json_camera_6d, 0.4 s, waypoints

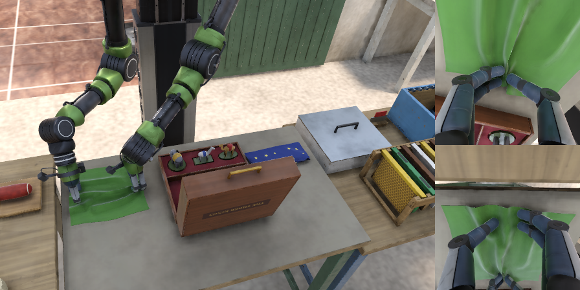R -453 157 1157, -9 68 72, -41 -69 60, 30, tips 0 -23 144, 12 24 146, -12 24 146. L -276 131 1209, -7 72 69, -52 -62 59, 5, tips 0 7 139, 12 -13 143, -12 -16 143. Base. Camera 985, 9 -70 -71
{"right": {"position": [-0.453, 0.157, 1.157], "rotation": [-0.907, 0.243, -0.344, -0.411, -0.689, 0.597], "gripper": 0.030, "thumb": [0.000, -0.023, 0.144], "index": [0.012, 0.024, 0.146], "middle": [-0.012, 0.024, 0.146]}, "left": {"position": [-0.276, 0.131, 1.209], "rotation": [-0.848, 0.318, -0.424, -0.524, -0.616, 0.588], "gripper": 0.005, "thumb": [0.000, 0.007, 0.139], "index": [0.012, -0.013, 0.143], "middle": [-0.012, -0.016, 0.143]}, "base": [0.000, 0.000, 0.000]}

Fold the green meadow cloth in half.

{"right": {"position": [-0.454, 0.159, 1.160], "rotation": [-0.907, 0.245, -0.342, -0.410, -0.694, 0.592], "gripper": 0.006, "thumb": [0.000, -0.011, 0.142], "index": [0.012, 0.013, 0.145], "middle": [-0.012, 0.014, 0.145]}, "left": {"position": [-0.276, 0.131, 1.210], "rotation": [-0.848, 0.318, -0.424, -0.525, -0.618, 0.586], "gripper": 0.011, "thumb": [0.000, 0.013, 0.143], "index": [0.012, -0.015, 0.145], "middle": [-0.012, -0.016, 0.145]}, "base": [0.000, 0.000, 0.000]}
